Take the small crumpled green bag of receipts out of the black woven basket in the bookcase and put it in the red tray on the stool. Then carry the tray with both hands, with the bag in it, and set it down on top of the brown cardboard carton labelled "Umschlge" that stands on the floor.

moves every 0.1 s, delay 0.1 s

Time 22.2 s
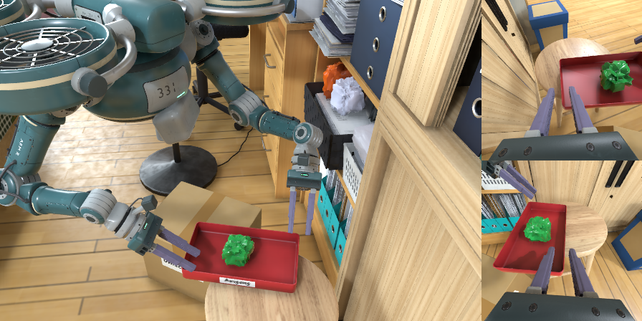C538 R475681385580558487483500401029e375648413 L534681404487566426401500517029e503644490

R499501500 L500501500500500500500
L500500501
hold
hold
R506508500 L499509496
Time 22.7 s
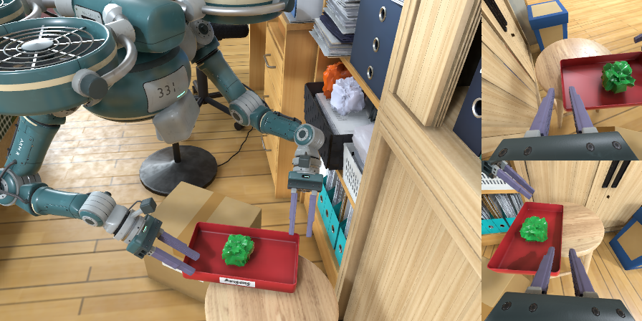C538 R474682385580558486482500402029e375648414 L534681404487566426401500517029e504644489

R512516500500499500500 L498517492
R514521500 L498523490
R512520499 L499521491
R508517499 L499518493
R505513500 L499513495
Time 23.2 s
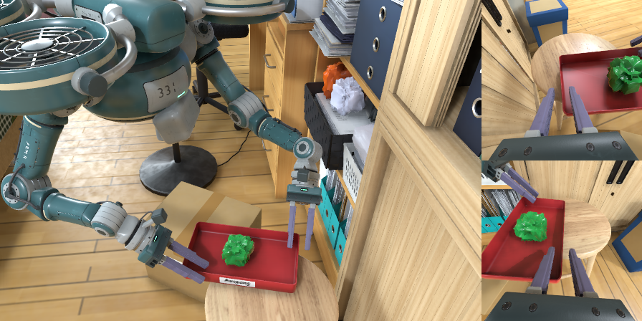C538 R480690384580558487483500401029e380651414 L533690400487566426402500517029e503643485

R502507500
L500502499
hold
R500500500500500500471 L500501500500499500471
hold
L500500500500500500500
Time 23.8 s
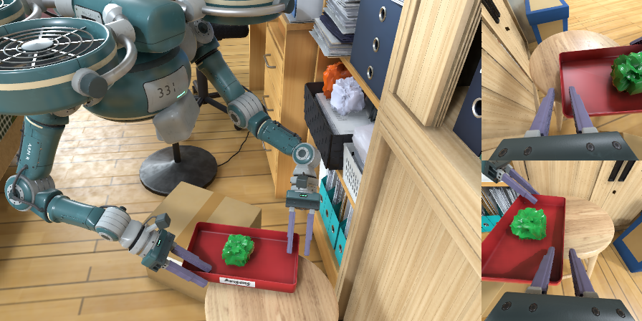C538 R481692384580558487483500401029e381652414 L533692400488566426401500516029e502642484

hold
hold
hold
hold
hold
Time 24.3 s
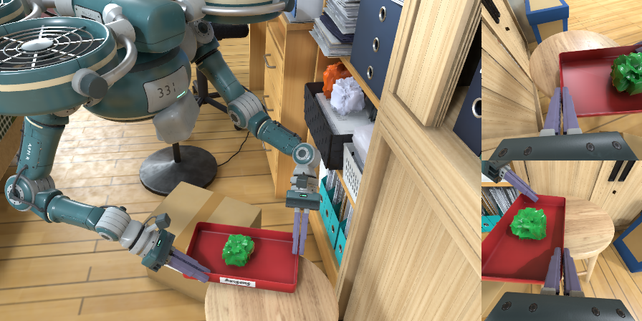C538 R481692384580558486483500401003e381652414 L533692400487566426401500517003e502642484

hold
hold
R500497500 L500497500
R500493500 L500493500
R500489500 L500489500
R500487500 L500487500
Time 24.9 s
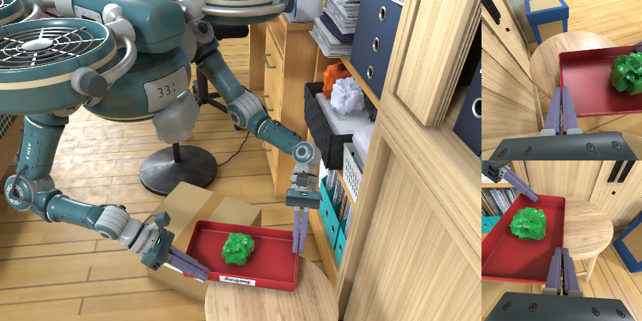C538 R480690384580558486483500401003e381652414 L533690400487566426401500517002e502643484

R500487500 L500487500
R500488500 L501488500
R500492500 L501492499
hold
hold
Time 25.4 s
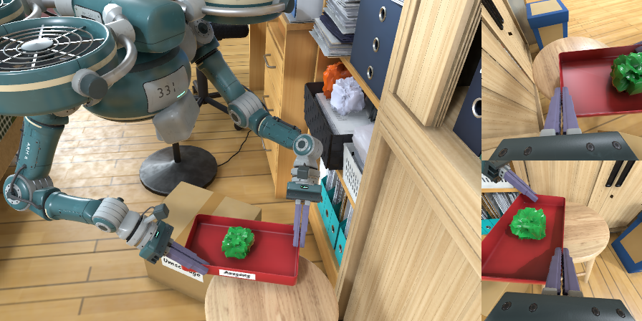C538 R481685384580558486483500401003e381651413 L533685400487566426401500517002e503643485

L500500500
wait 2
R499500511 L499500511
R497500524 L497500523
R494501541 L494501540
R491502551 L491502550
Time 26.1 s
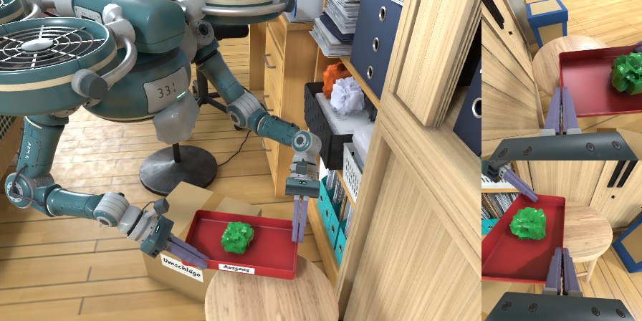C538 R479685392580558486483500401003e379652420 L532685407487566426401500517002e501647493

R490503556501499500500 L489504555
R489506556e491493560 L488506556
R488508555e496486573 L487509554
R486511555e497476575 L486511554
R484515554e494470560 L483516553
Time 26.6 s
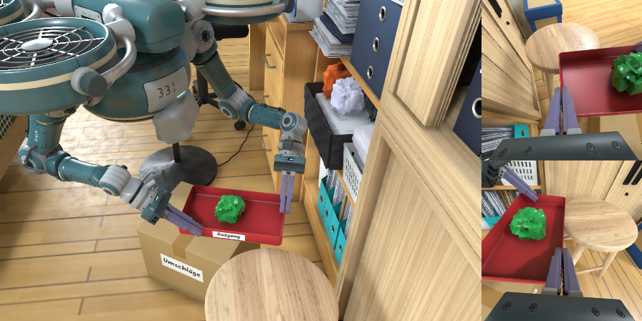C538 R474688419580558486483500401003e376647452 L526688434487566426401500517002e493653516

R481519551e491468543 L481520550
R478524546e490472528 L477526545
R476529541e489480513 L476531540
R475535534e487492496 L474537534
R473540528e485504479 L472542527
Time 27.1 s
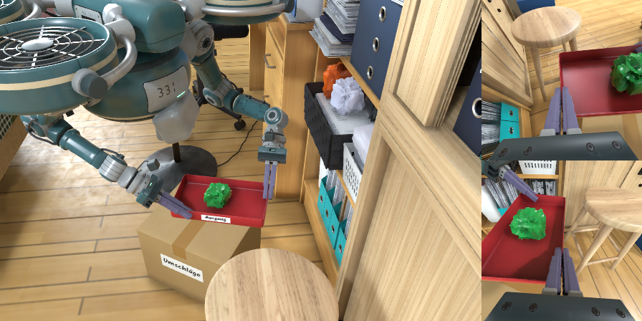C538 R463701441580558486483500402003e371635464 L515701456487566426402500517002e479653533

R472544523 L471546523
R472546520501499501500 L471547520
R474547521 L473548522
R476547523 L476547524
R480544524 L481544525
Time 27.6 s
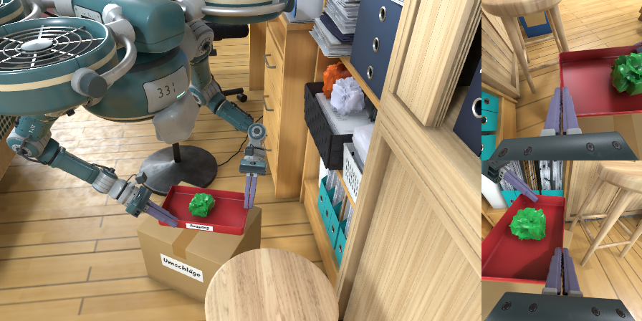C538 R450723452580558486483500402003e370644449 L502723467487565425401500517002e469653534

R484539524 L485539525
R490529520 L491529520
R494520515 L496520515
R498511508 L499510508
hold
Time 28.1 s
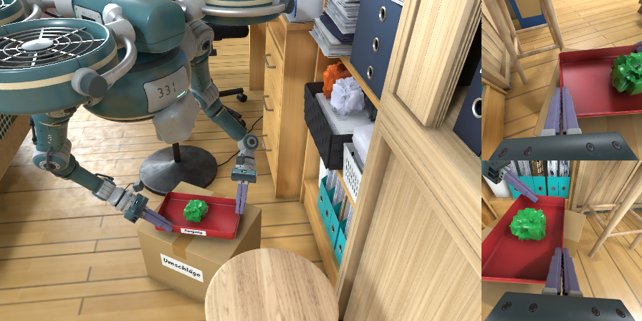C538 R446736461580558487483501401003e382652448 L497736476487565426401500517002e470655530

R499501500
R498500500500500501500
R499500500
hold
hold
hold
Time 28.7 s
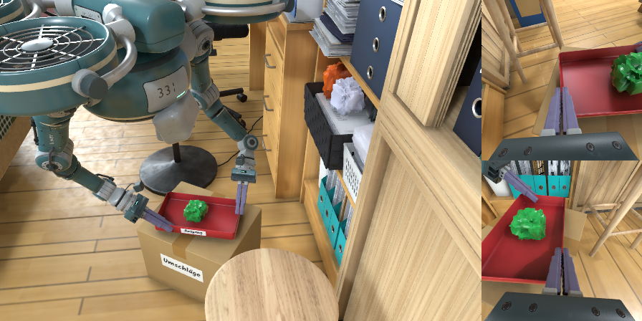C538 R446736461580558487484500401003e382652448 L497736476487566426401500517002e470655530

R499501500
hold
R499501500
R499501500
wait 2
R499502500 L501501500
R499504500 L501503500
R499506500 L501504500
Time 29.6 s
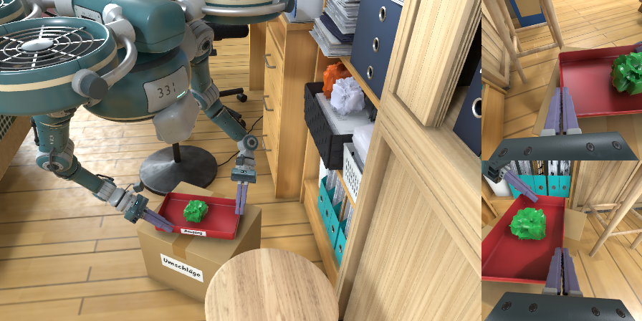C538 R445737461580558487484500401003e383652448 L497737476487566426401500517002e470655529

R499506500 L501505500
R499506500 L501505501
R499507500 L501506501
R499507500 L501506501
R500500500500500500500 L500500500
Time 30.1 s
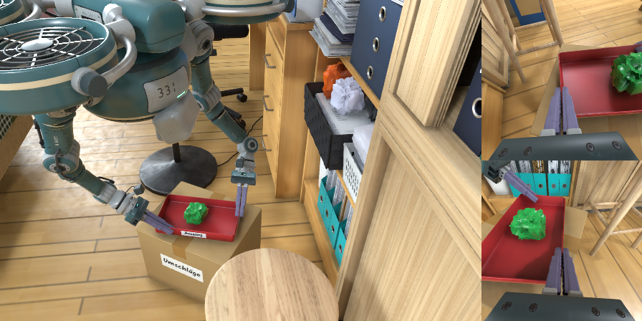C538 R445739461581558487484500401003e387654448 L497739476487566426401500517002e472656527

L501500500
hold
hold
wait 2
R499500500500500501524 L500500500500500500524
L501500500
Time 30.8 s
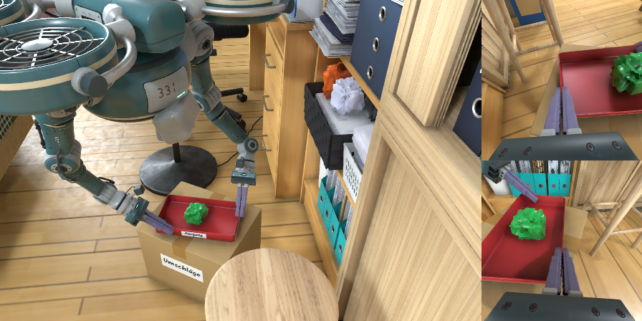C538 R445739461581558487484500401003e387654448 L497739476487566426401500517002e472656527

hold
hold
hold
hold
hold
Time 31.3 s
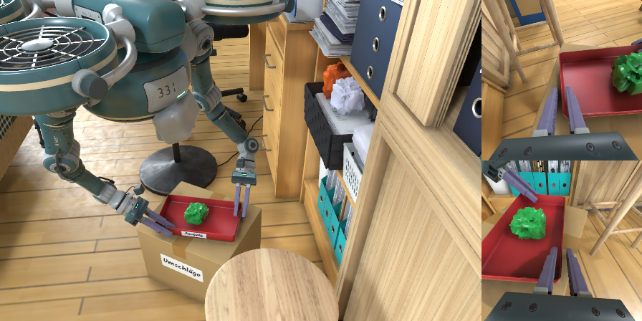C538 R445739461580558487484500401026e386653448 L498739476487566426401500517025e472656527

hold
hold
R498493500 L500493502
R495483501 L501482504
R491471501e462483496 L503470508
R488463500 L503463510
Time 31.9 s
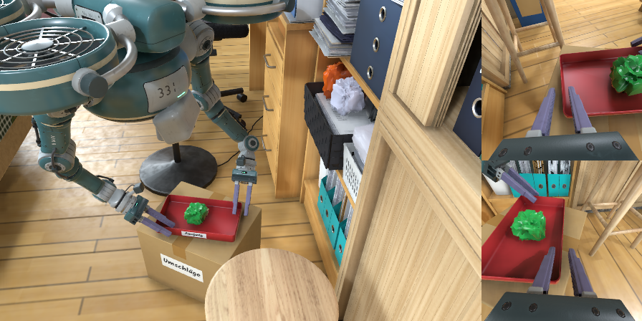C538 R444735461580559487484500401027e378650448 L498735477487566426401500517026e468654533

R486458498 L506458511
R486457495 L508456511
R488462495 L509460510
R489468495 L508467509
R493480496 L506480505
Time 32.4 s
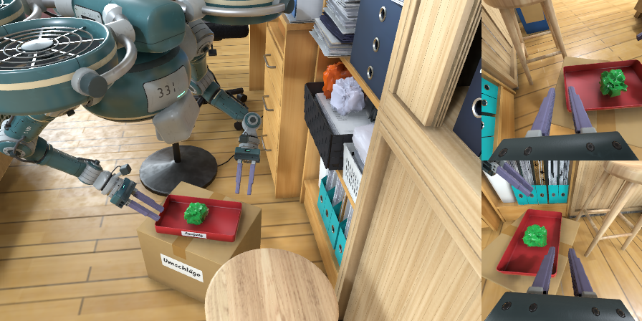C538 R438716460580559487484500401027e360636447 L501715482487566426401500517026e465646545

L504491502
L501498500
hold
hold
L500500500
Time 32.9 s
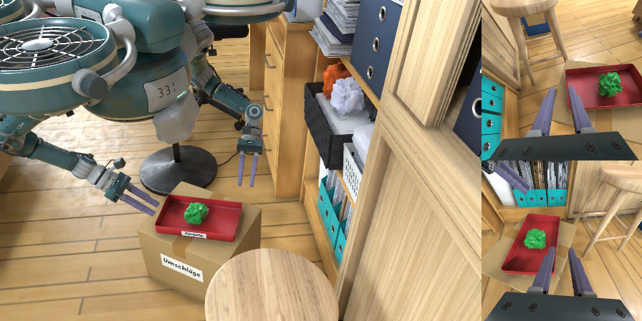C538 R436712459580558487484500401027e359634446 L503712483487566426401500517026e465645546

hold
hold
hold
hold
hold
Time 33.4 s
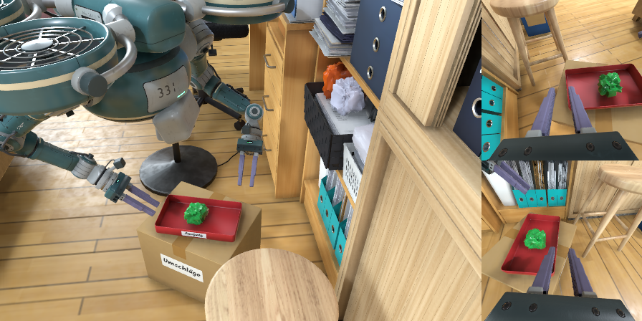C538 R436712459580558487484500401027e359634446 L503712483487566426401500517026e465645546

hold
hold
hold
hold
hold
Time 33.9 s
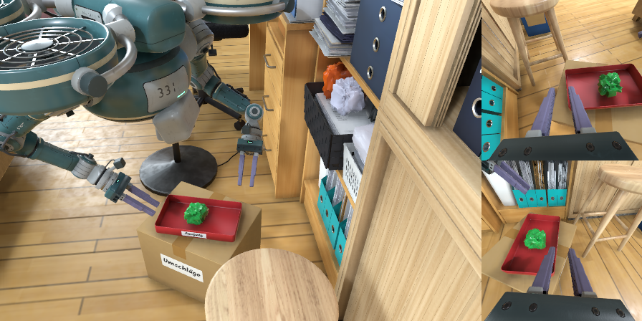C538 R436712459580558487484500401027e359634446 L503712483487566426401500517026e465645546

done
